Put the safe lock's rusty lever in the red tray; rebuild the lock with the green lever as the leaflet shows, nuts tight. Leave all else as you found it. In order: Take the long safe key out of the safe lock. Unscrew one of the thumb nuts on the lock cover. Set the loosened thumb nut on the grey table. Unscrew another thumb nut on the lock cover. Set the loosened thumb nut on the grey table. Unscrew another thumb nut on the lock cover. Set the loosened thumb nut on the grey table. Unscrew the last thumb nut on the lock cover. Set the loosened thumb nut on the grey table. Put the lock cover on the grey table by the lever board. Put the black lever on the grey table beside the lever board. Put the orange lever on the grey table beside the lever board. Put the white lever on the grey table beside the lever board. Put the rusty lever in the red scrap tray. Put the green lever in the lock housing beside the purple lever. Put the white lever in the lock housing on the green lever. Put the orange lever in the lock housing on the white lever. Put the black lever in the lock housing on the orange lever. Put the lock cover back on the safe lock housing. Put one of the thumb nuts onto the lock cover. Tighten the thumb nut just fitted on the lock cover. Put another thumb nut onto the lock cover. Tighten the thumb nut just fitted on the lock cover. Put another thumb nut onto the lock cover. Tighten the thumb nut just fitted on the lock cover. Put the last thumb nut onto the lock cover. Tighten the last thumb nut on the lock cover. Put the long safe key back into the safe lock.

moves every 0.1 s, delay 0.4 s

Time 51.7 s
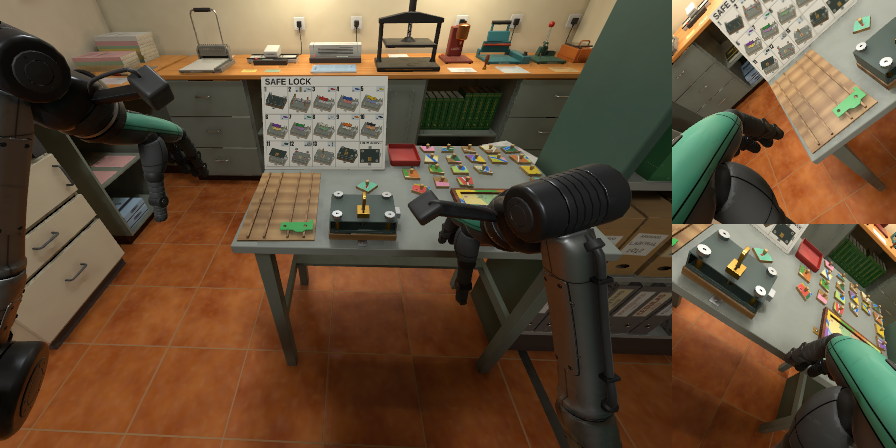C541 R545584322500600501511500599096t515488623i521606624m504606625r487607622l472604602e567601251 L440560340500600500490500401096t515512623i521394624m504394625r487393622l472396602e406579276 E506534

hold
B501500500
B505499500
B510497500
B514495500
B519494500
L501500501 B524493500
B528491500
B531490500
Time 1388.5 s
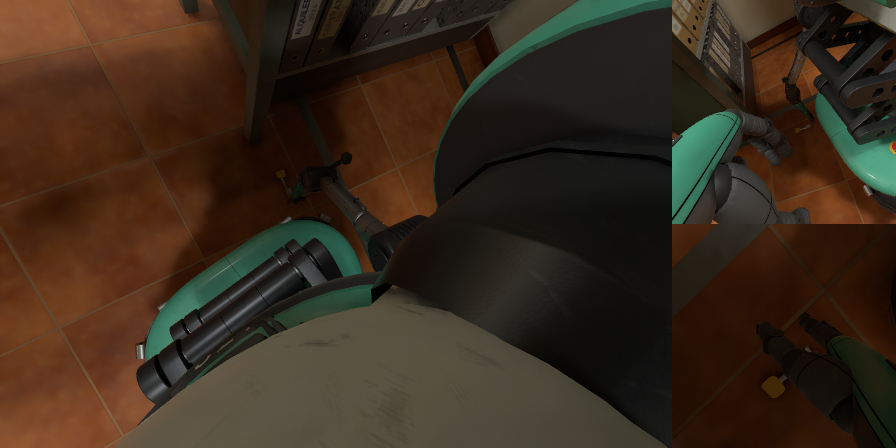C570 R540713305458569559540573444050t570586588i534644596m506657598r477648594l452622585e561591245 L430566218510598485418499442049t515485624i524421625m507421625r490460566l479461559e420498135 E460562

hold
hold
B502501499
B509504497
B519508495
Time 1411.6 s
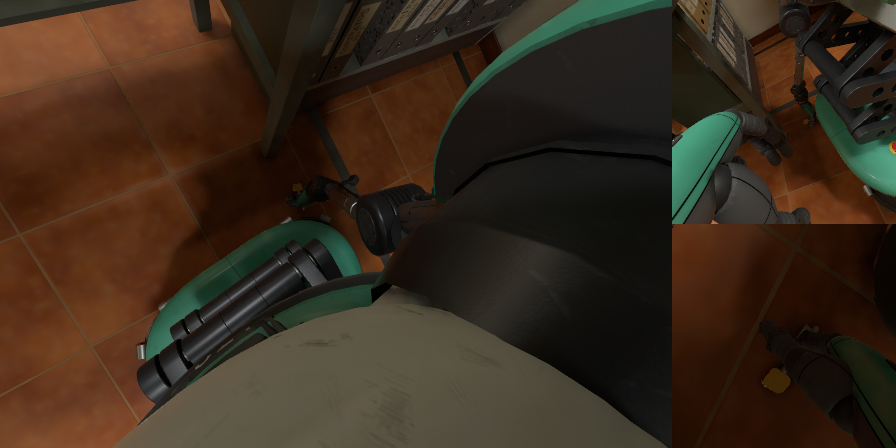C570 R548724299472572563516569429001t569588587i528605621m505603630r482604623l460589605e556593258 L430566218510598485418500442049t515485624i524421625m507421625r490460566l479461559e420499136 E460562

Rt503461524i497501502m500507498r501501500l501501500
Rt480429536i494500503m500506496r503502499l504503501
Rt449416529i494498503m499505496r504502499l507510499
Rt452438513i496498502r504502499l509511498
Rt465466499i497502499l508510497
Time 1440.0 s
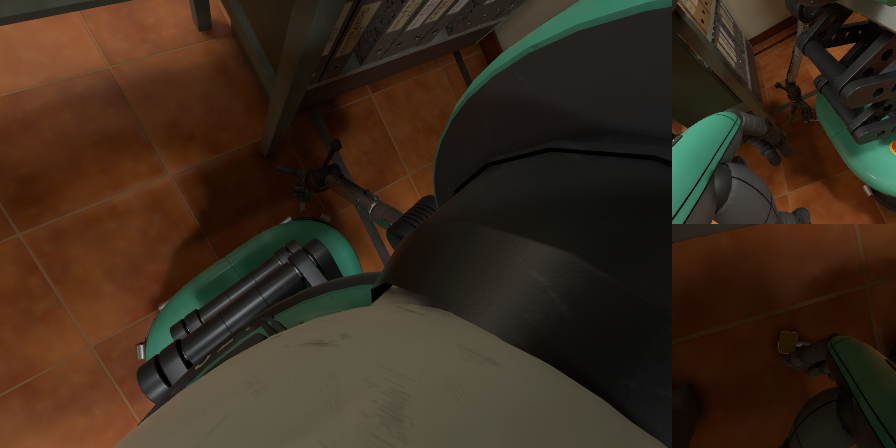C570 R536714299436572525567569474096t515488623i521602625m504607625r488607622l471604602e569590253 L430566218510598485418499442049t515485624i524421625m507421625r490460566l479461559e420499135 E460562

R495498502501489499500
R496499500501493500500
R498499500500496500500
hold
hold
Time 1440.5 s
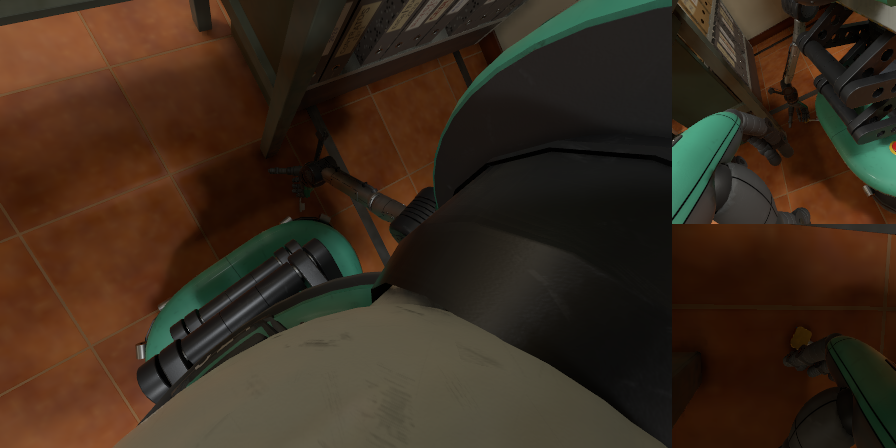C570 R533713299433573509573568493096t515488623i521602625m504607625r488607622l471604602e570590256 L430566218510598485418499442049t515485624i524421625m507421625r490460566l479461559e420499135 E460562

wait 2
Rt510502501i502510496m500502500r500501500
R500500500t537530501i505522489m500516497r499507498l499502499
Rt555563486i510536477m501530490r495522490l494507495
Rt542588465i511533475m501539480r492531481l488511491
Rt518568466m501531478r492528479l484516484
Rt498538478i504510488r494519482l487512486
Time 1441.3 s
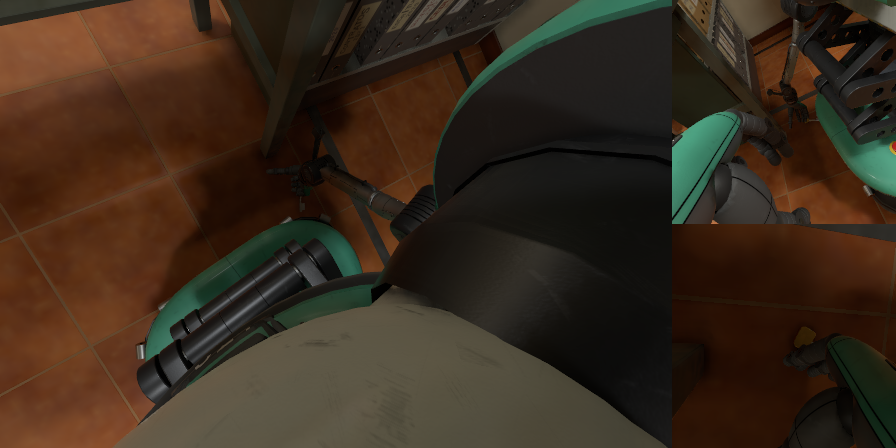C570 R532713299432573507573568495096t521490624i522606624m504608625r487608622l471604602e571590256 L430566218510598485418499442049t515485624i524421625m507421625r490460566l479461559e420499135 E460562

Rt494514492i502505493m500508491r497510489l491507491
Rt495506497l495504493
Rt498504498i500501498m500496505r500499501l499499501
R500501500i500499502r501496505l500498502
Ri499497504m500494508r501494507l501497503
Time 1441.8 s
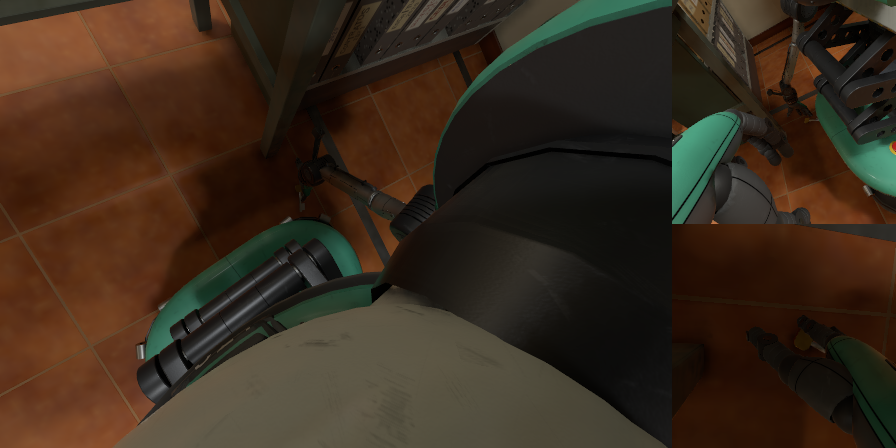C570 R532713299432573507573568495051t572583590i534643597m505654601r478646596l454620587e570590256 L430566218510598485418499442049t515485624i524421625m507421625r490460566l479461559e420499135 E460562

R499502500i499493507m500494507r501495506l501495504
R499503500i499491508m500492508r500494506l501495504
R500503500i499491508m500490508r501490509l501495503
R500503500i499496503m500487509r501487511l501495503
R500504500i498489507m500481511r502482512l501495503
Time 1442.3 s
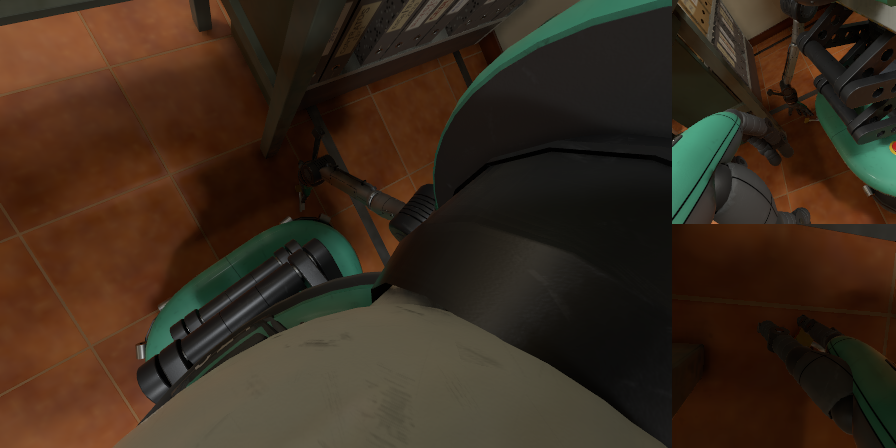C570 R532714299432573507573568495043t569588587i533641600m505651606r478643600l453617591e570590257 L430566218510598485418499442049t515485624i524421625m507421625r490460566l479461559e420499135 E460562

R500503501i499494504m500490506r501493504l499503496
R500503500i499490506m500488506r501490505l499504496
R500504500i499489506m500487505r502489505
R500504500i499490505m500488505r502488506l499504496
R500504500i499490504m500490503r501488504l499504496
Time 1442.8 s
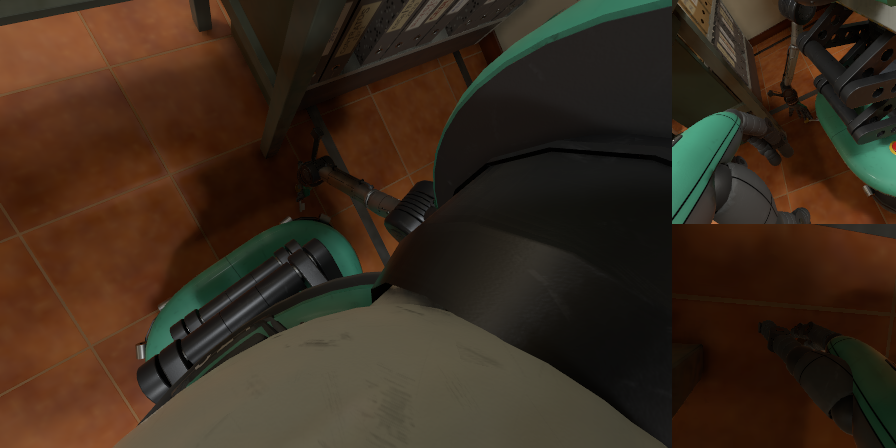C570 R532716299432573507573568495025t569588587i531626612m505629621r480624615l456605601e568591258 L430566218510598485418499442049t515485624i524421625m507421625r490460566l479461559e420499135 E460562

R500504500i499490503r501491503l499504496
R500505500i499491502l499504496
R500505500
R500505500i499497501m500496501r500498500l499506494
R501506500i499492502m500490502r501493501l500503497
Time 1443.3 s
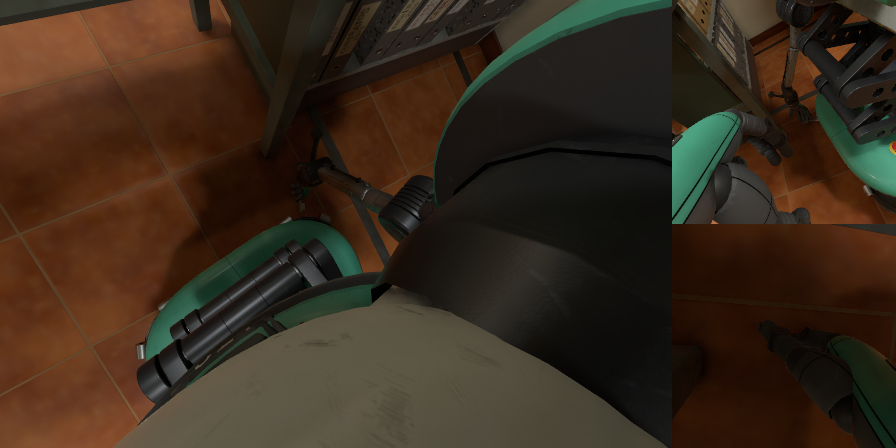C570 R532718299432573507573568495009t569588587i530611619m505613628r482608622l455608598e565592261 L430566218510598485418499442049t515485624i524421625m507421625r490460566l479461559e420499135 E460562

R500506500t499501499i498486503m500484503r501487502l501499500
R500505500i498485502m500482502r502484502l501497502
R500504500i498487501m500485501r502486501l500499500
Rt501499500i502513498m500516497r499513498l500497500
Rl503487505
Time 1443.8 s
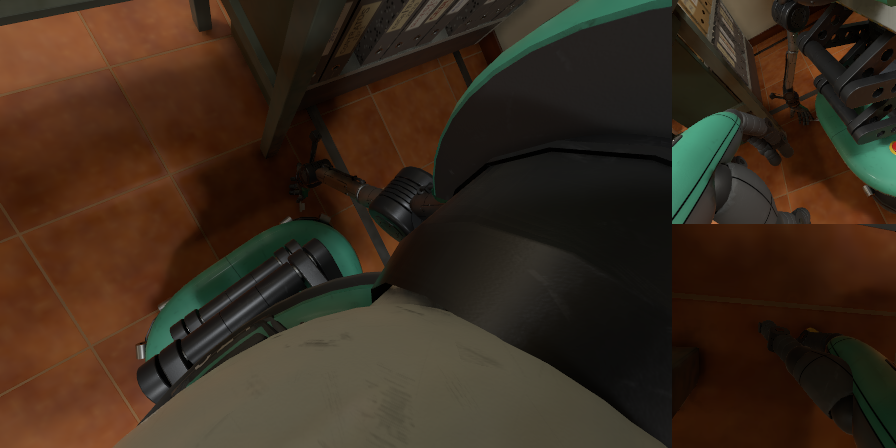C570 R532721299432573507573568496000t569588587i528599622m505604630r483600623l455610597e560592264 L430566218510598485418499442049t515485624i524421625m507421625r490460566l479461559e420499135 E460562

hold
Rr499504499l503489503
Ri500501499l501494501
hold
B499498499
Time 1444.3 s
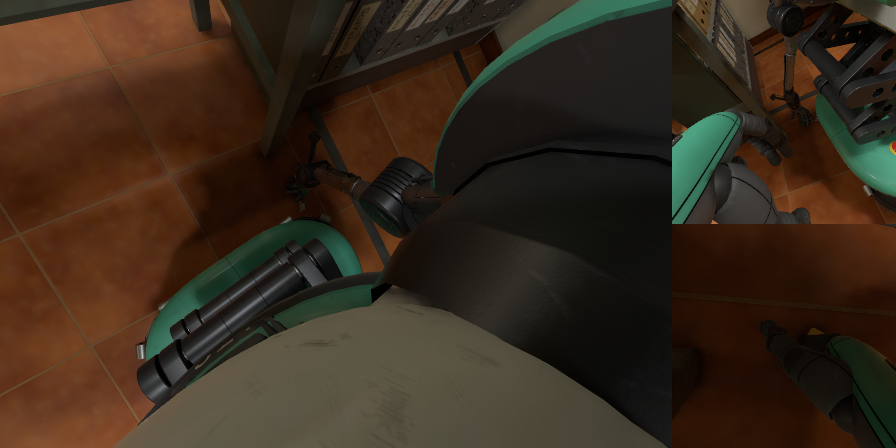C570 R532722299432573507573568495002t569588586i529602622m505608629r483602623l458597604e558592266 L430566218510598485418499442049t515485624i524421625m507421625r490460566l479461559e420499135 E460562

B497496498
B495495497
B495494497
B494494497
B494493496
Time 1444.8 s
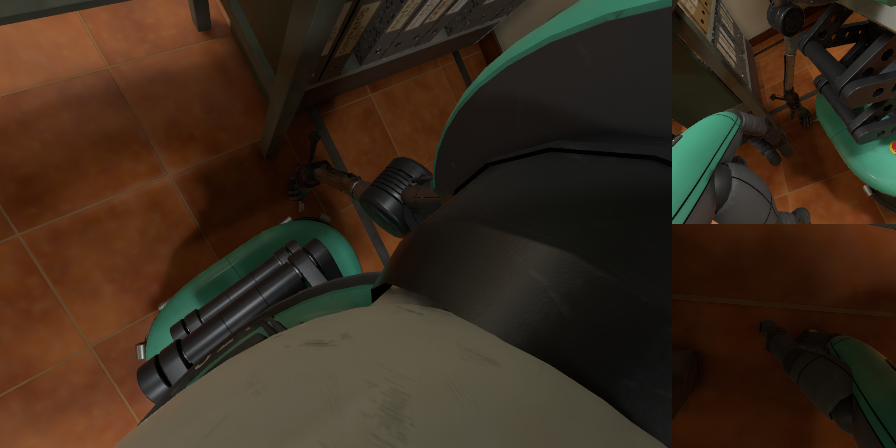C570 R532722299433574507573568495004t569588586i529604621m505610628r482604623l459589606e558592266 L430566218510598485418500442049t515485624i524421625m507421625r490460566l479461559e420498135 E460562

B493492496
Rm500502500 B493492496
B493493496
B494494496
B495494497
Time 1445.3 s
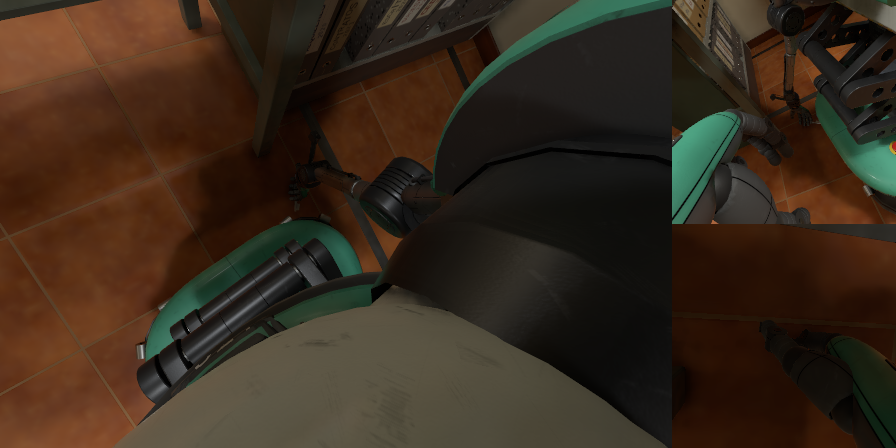C570 R532722299433573507573568495004t569588586i529604621m505610628r482604623l459589606e558592266 L430566218510598485418500442049t515485624i524421625m507421625r490460566l479461559e420499135 E460562

Rm500503499 B496495498
B497496499
hold
B499500499
B498501499
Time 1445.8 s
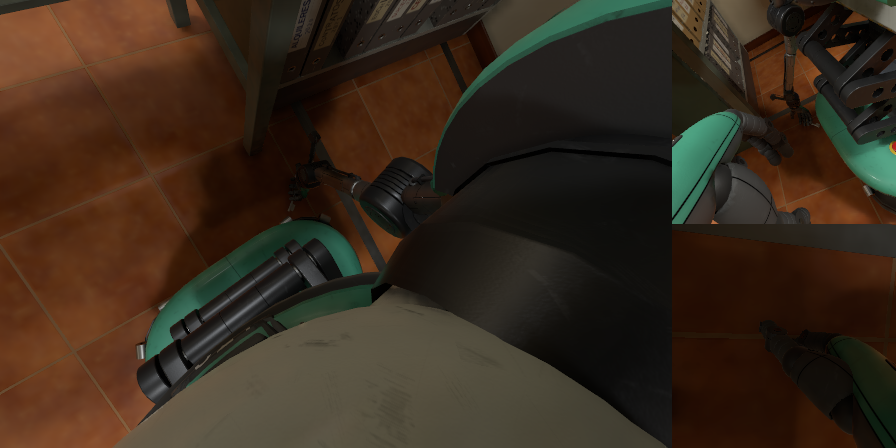C570 R532722299432573507573568495004t569588586i529604621m505610629r482604623l459589606e558592266 L430566218510598485418499442049t515485624i524421625m507421625r490460566l479461559e420499135 E460562

B497500498
B495500498
B493501497
B491501497
B490501497
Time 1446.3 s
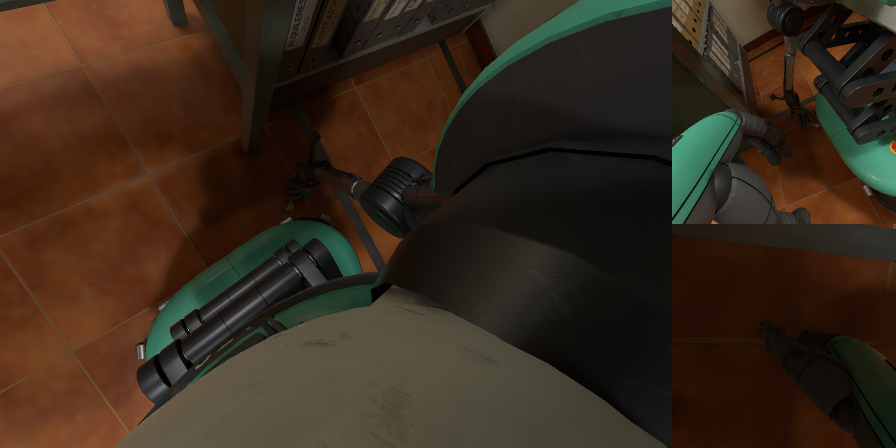C570 R532722299433574507573568495005t569588586i529604621m506611628r482604623l459589606e558592266 L430566218510598485418500442049t515485624i524421625m507421625r490460566l479461559e420499135 E460562

Rm500499500 B490501496
B490501496
B490501496
B491501497
B493501497
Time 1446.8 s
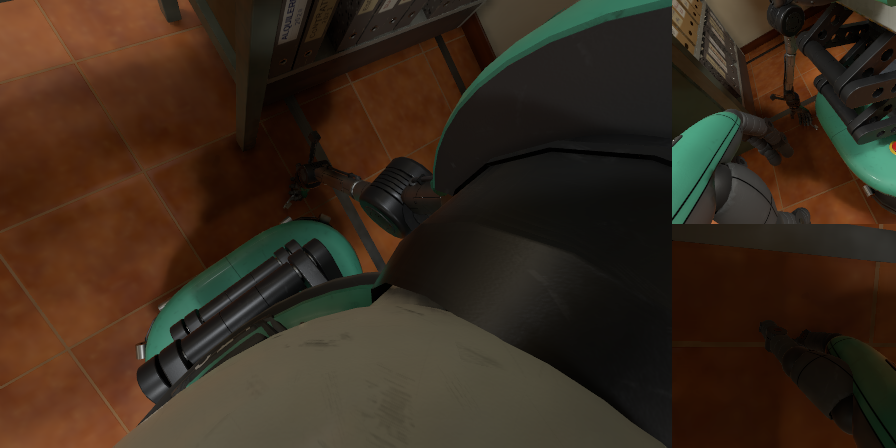C570 R532722299432573507573568495005t569588586i529604621m506612628r482604623l459589606e558592266 L430566218510598485418499442049t515485624i524421625m507421625r490460566l479461559e420499135 E460562

B495501498
B496500499
hold
hold
hold
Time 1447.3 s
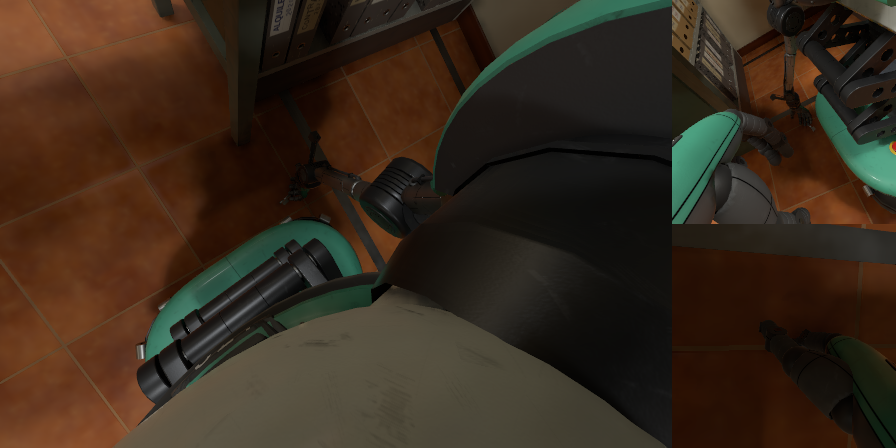C570 R532722299432573507573568495004t569588586i529604621m506610628r482604623l459589606e558592266 L430566218510598485418499442049t515485624i524421625m507421625r490460566l479461559e420499135 E460562

hold
hold
R499495500
R499491499
R499492498501497500500
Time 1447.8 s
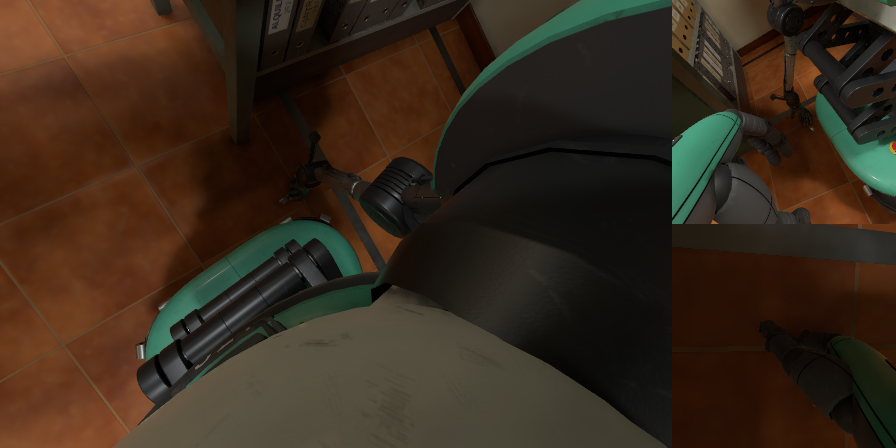C570 R532722299433574507573568495004t569588586i529604621m506610628r482604623l459589606e558592266 L430566218510598485418499442049t515485624i524421625m507421625r490460566l479461559e420499135 E460562

R499496497501494500500
R499498497502491500500
R500499496502489500500
R501500495503489501500
R502500495503489501500
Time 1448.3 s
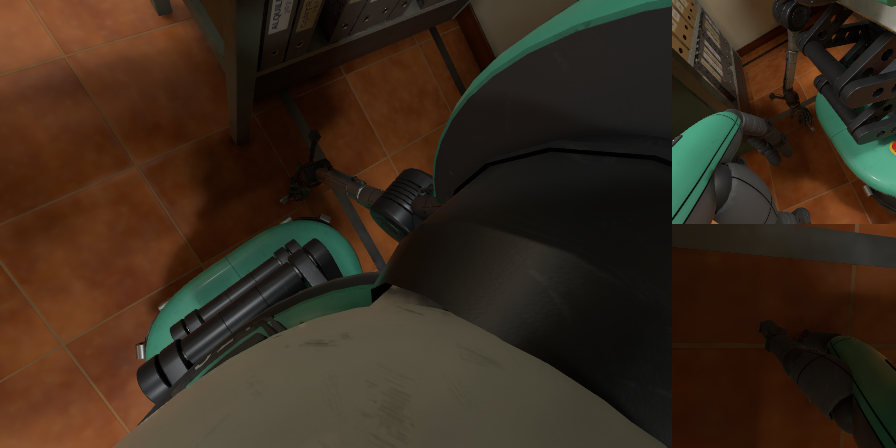C570 R532720298433574504574568499004t569588586i529604621m506611628r482604623l459589606e563592262 L430566218510598485418499442049t515485624i524421625m507421625r490460566l479461559e420499135 E460562

R502500494502488500500
R500500495502488500500
R500500495503488500500
R500500495503488500500
R501499495503488500500
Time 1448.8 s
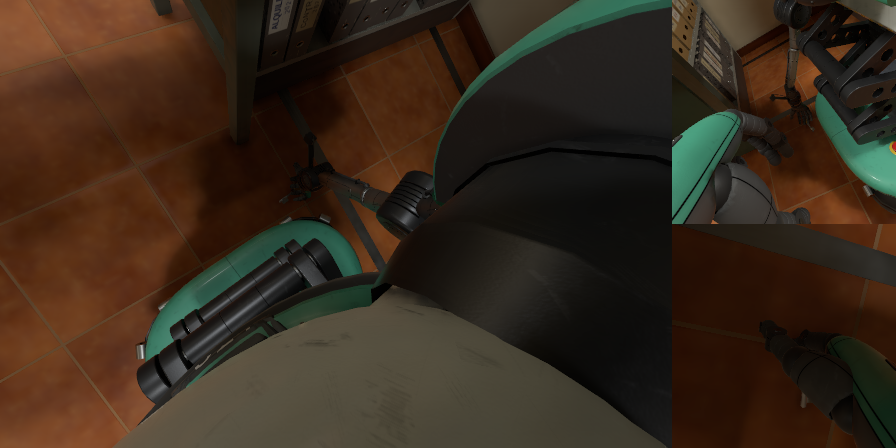C570 R532719295432573494572568517004t569588586i529604621m506611628r482604623l459589606e566591262 L430566218510598485418499442049t515485624i524421625m507421625r490460566l479461559e420499135 E460562

R501499494502489500500
R501500494502489500500
R500501494503488500500
R501500495503488500500
R501499495502489500500
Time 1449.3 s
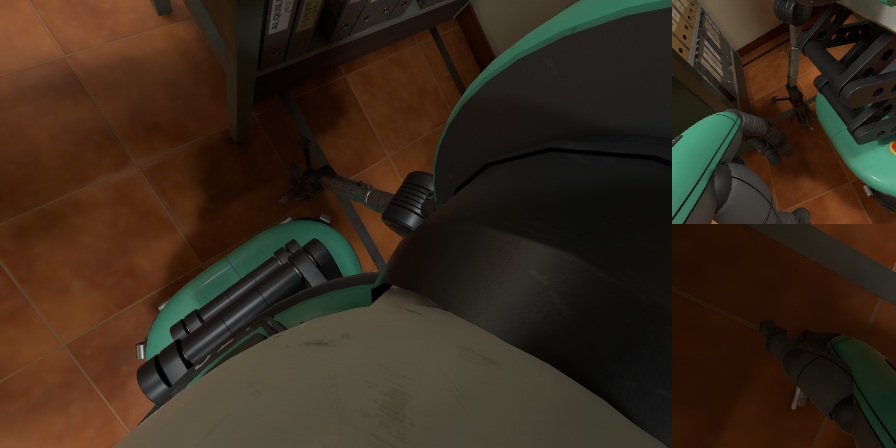C570 R533719292435574483566566535004t569588586i529604621m506611628r482604623l459589606e568591261 L430566218510598485418499442049t515485624i524421625m507421625r490460566l479461559e420499135 E460562

R501500495502489500500
R500500495503489500500
R501500496502490500500
R501500497501493500500
R500502498501496500500
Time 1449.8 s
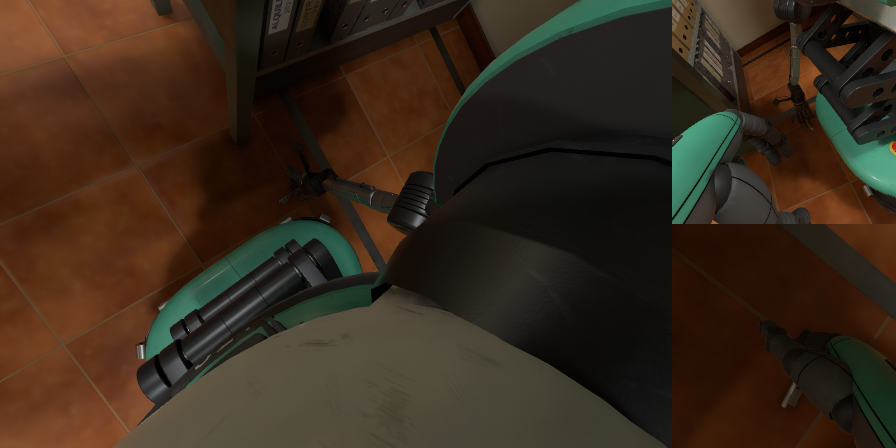C570 R533720288440575473557564551004t569588586i529604621m506611628r482604623l459589606e569590262 L430566218510598485418499442049t515485624i524421625m507421625r490460566l479461559e420499135 E460562

R500504499
R500503500
R500501501
hold
hold
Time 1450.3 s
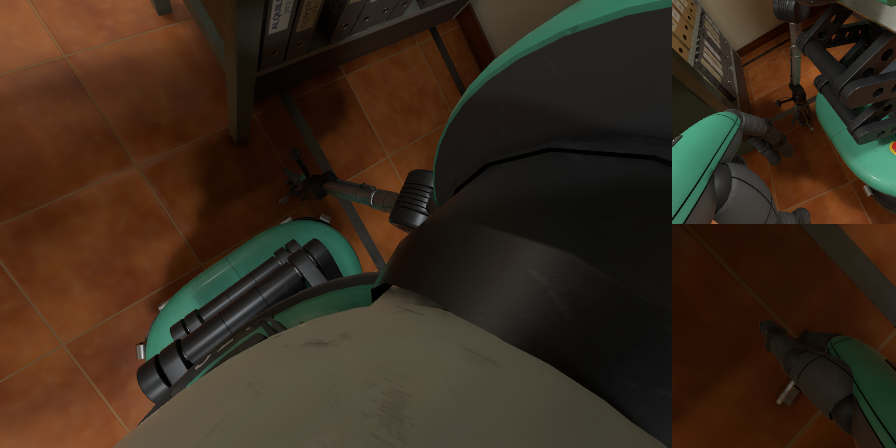C570 R533721287443576468551563559004t569588586i529604621m506611628r482604623l459589606e568591263 L430566218510598485418499442049t515485624i524421625m507421625r490460566l479461559e420499135 E460562

R500502500
R501504500
R501504500
R500504500
R500503500
R499503500
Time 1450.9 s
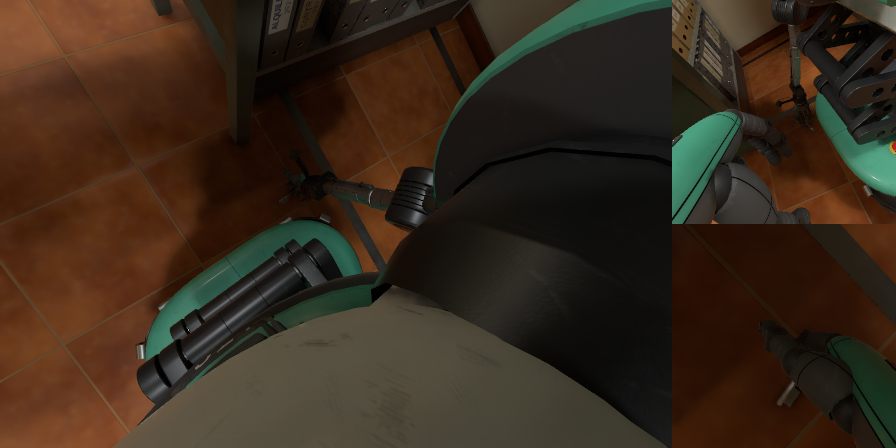C570 R533722287443576468551563559004t569588586i529604621m506611628r482604623l459589606e566591265 L430566218510598485418499442049t515485624i524421625m507421625r490460566l479461559e420499135 E460562

R498503498m500503500
R498503498m500506500
Rm500509499
Rm499513498
Rm499517497r500503499
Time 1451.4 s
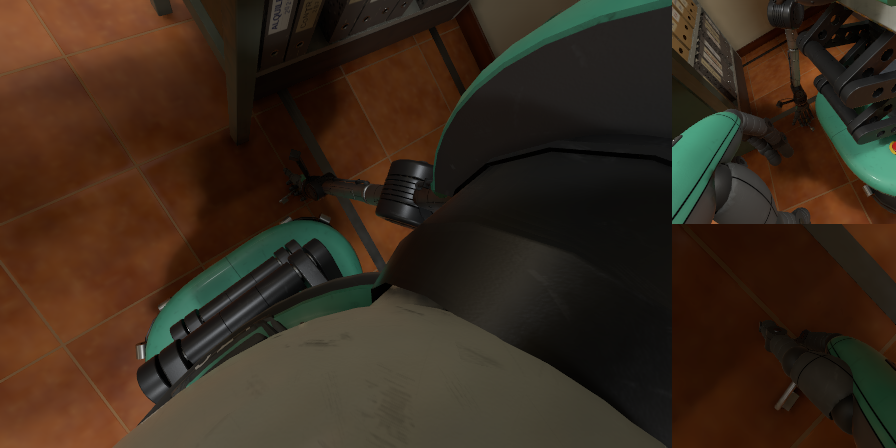C570 R535724288444577469551562560002t569588586i529604621m506605629r482604623l459589606e561592268 L430566218510598485418500442049t515485624i524421625m507421625r490460566l479461559e420499136 E460562

Rm498520496r500504499
Rm499512498r500503499
Rt504490506i499501501
Rt503461525i496501503m498511498r501504499l501501500
Rt480430537i494498504m498510497r502505499l505503501
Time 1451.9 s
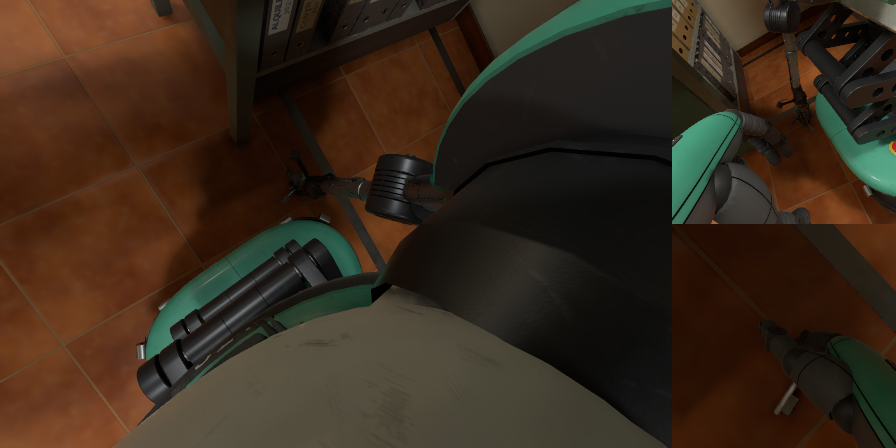C570 R536725289445578470553560560000t569588586i529604621m507599630r483601623l459589606e558592269 L430567218510598485418500442049t515485624i524421625m507421625r490460566l479461559e420499136 E460562

Rt449417529i494500502m498509496r502506499l507509499
Rt451438513r502506499l509513497
Rt470466499r502506499l508508498
Rt491486497m497508498r503508499l506503499
Rt491495498m497509498r503509499l503502499
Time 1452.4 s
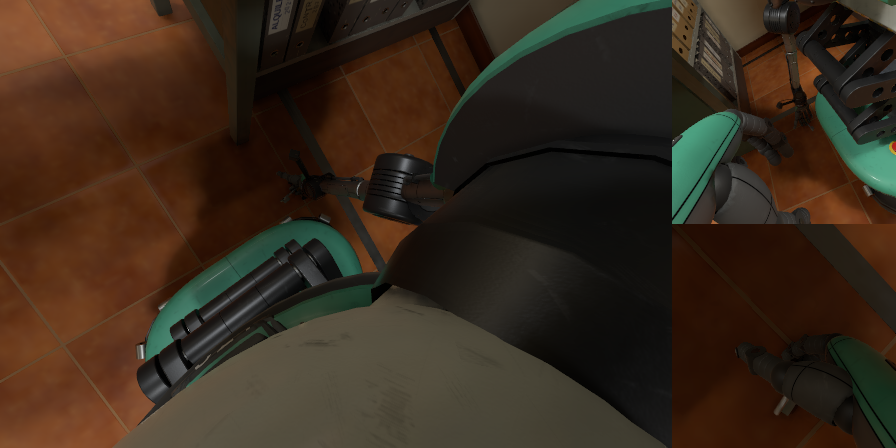C570 R536725289446578469553560560051t563536619i524605624m507599628r483601622l463592606e558592269 L430566218510598485418500442049t515485624i524421625m507421625r490460566l479461559e420499136 E460562

R493496495m496510497r504510499
Rm496511498r504511498
R492494495t499501500m495512497r505513497
R491492494m495513498r505514496
R492490495m495513498r505515496
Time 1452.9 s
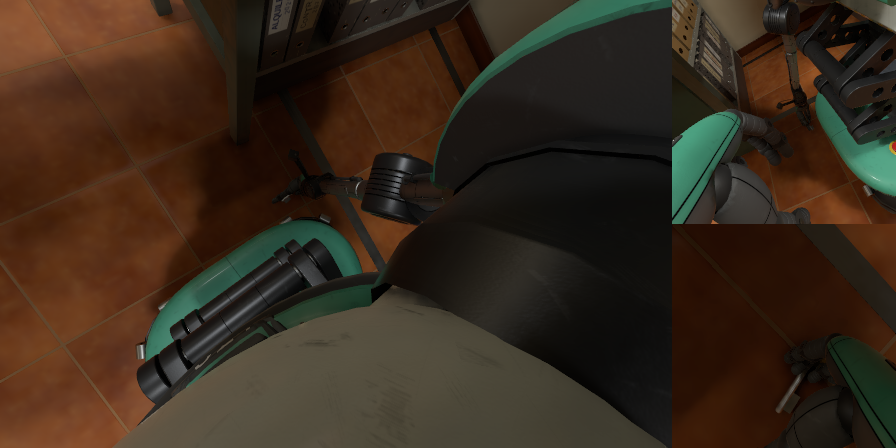C570 R536725289447579469553560560096t518487623i521606624m506600626r485600623l472602603e557592270 L430566218510598485418500442049t515485624i524421625m507421625r490460566l479461559e420499136 E460562

R493489497499500506500m495511498r505513496
R496488499m496507499
R498488499r505504498e523494497
R500490499m497499500r505499501
R500494499m497496501r505496502
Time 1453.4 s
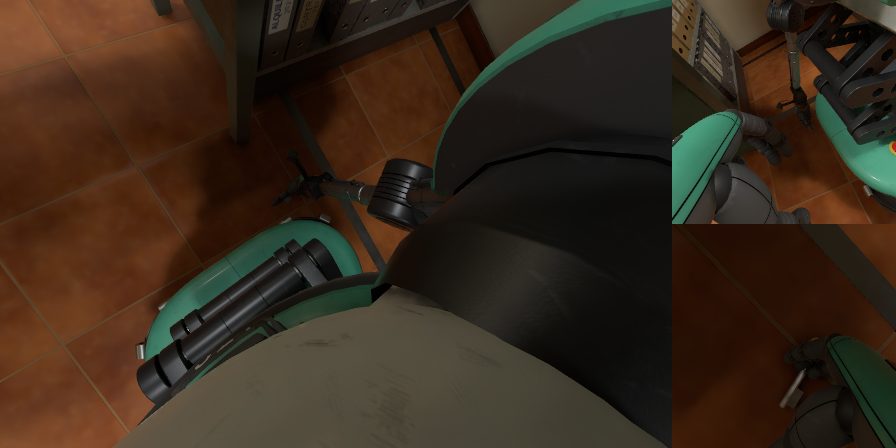C570 R535724287446578469553561559096t515488623i521606624m504610624r487610621l472604602e564591265 L430566218510598485418500442049t515485624i524421625m507421625r490460566l479461559e420498135 E460562

Rm497495501r504495502
Rm497495501
Rm497496501r504495501
Rm499497501r501494501
R500500500m501498500r499495501
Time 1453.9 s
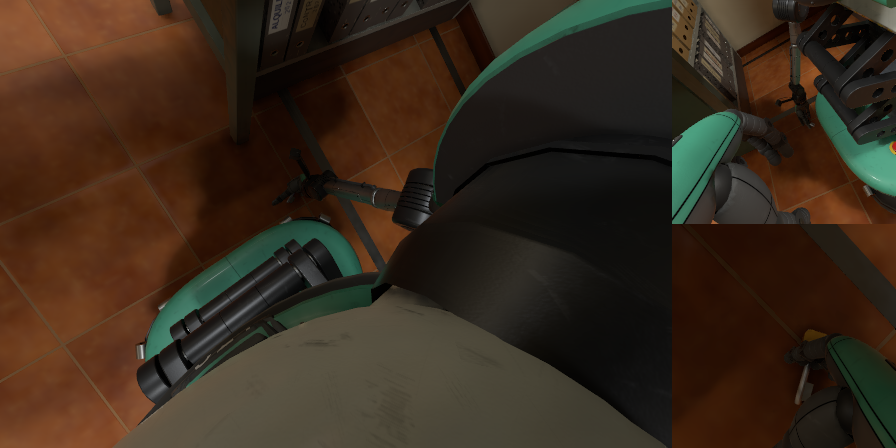C570 R534720287443576468551563559096t515489623i521606624m504612624r488616619l472604602e571590264 L430566218510598485418499442049t515485624i524421625m507421625r490460566l479461559e420498135 E460562

Rm502500500r498497501
hold
R500500500m501500500
R499499502502499501500
R498497506505496503500
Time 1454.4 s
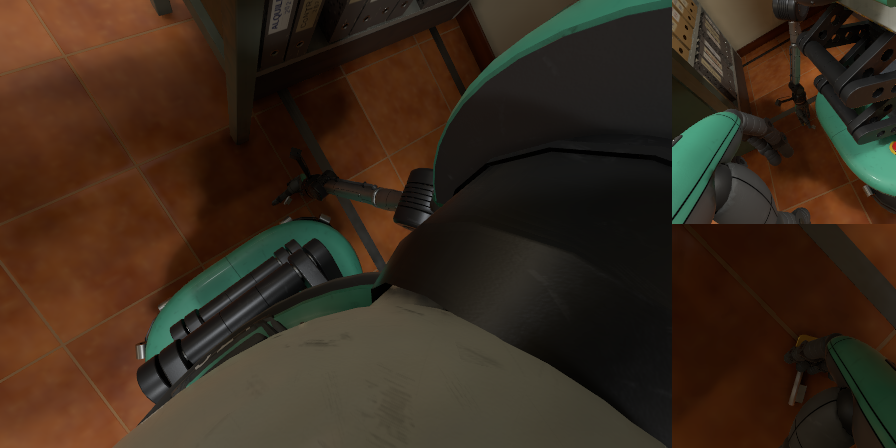C570 R534720287443576468550563559096t515488623i521606624m503606625r489608621l472604602e571590264 L430566218510598485418499442049t515485624i524421625m507421625r490460566l479461559e420499135 E460562

R497494511509494506500
R496491516513492507500
R495488519518489508500
R495483524522487508500
R497478527526487508500e508498494
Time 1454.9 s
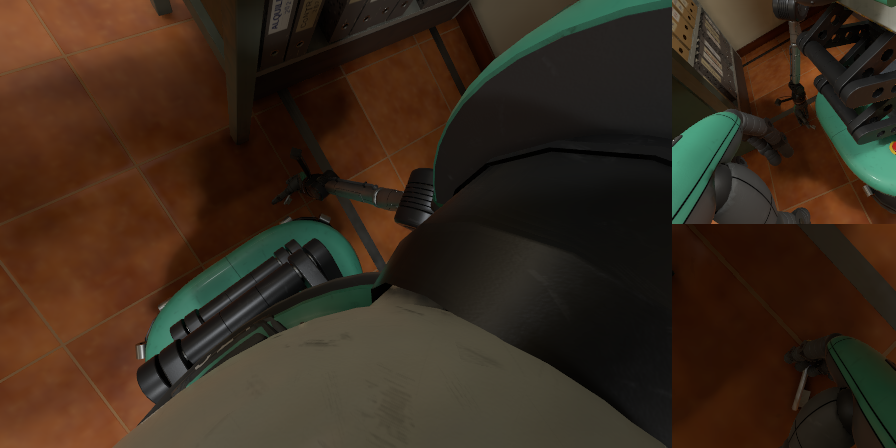C570 R533718290441575471545561566096t515488623i521606624m504606625r488607622l472604602e572590264 L430566218510598485418499442049t515485624i524421625m507421625r490460566l479461559e420499135 E460562

R499473530531486507500e510497496
R503467532535486505500e511496496
R506460532538487504500e511496495
R510455530541489502500e511495495
R513451528543491499500e510496496
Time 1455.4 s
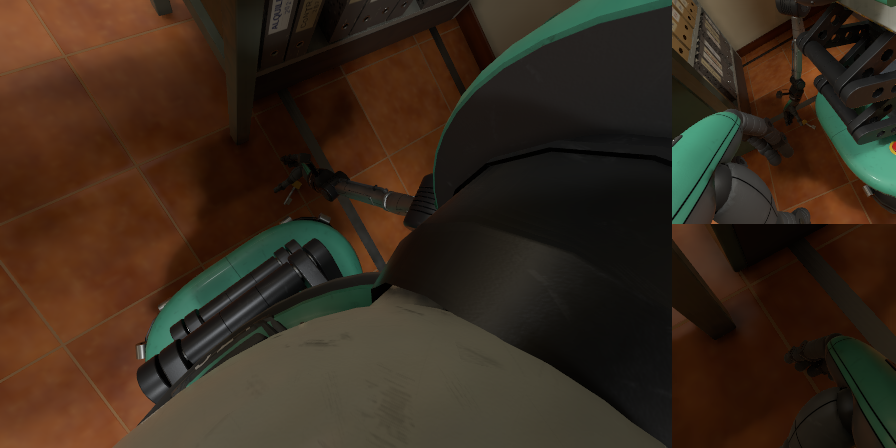C570 R531709303436576488519531593096t515488623i521606624m504606625r488607622l472604602e576588261 L430566218510598485418499442049t515485624i524421625m507421625r490460566l479461559e420499135 E460562

R516447525544493497500e510495496
R519445520543496495500e509495496
R521445515542499494500e509495497
R523447511540502494500e508496497
R523450507537503494500e507497498
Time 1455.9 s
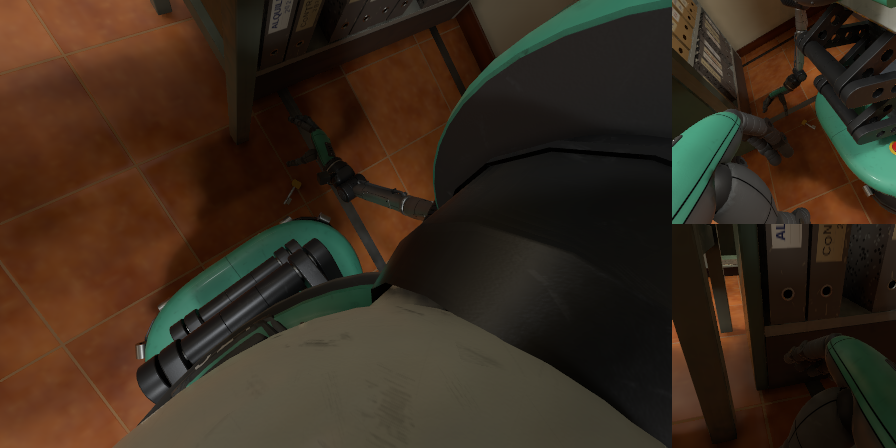C570 R536685320435569530498459591096t515488623i521606624m504606625r488607622l472604602e583585258 L430566218510598485418499442049t515485624i524421625m507421625r490460566l479461559e420498135 E460562

R521454503533504495500e505497498
R519460500529505496500e504498499
R517468498524505497500e503499500
R513476498518504497500e502499500
R509483498512503498500e501499500
